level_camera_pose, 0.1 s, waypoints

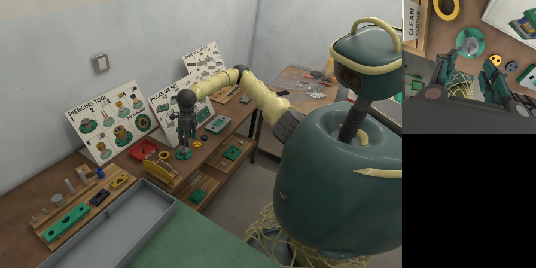R -61 751 879, 0 100 0, 48 0 88, 56. Base. Camera 866, 0 63 78, 100 0 0
R485688470500600500548500588056 B500500500

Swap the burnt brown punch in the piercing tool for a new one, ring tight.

R486688471500600500539500592056
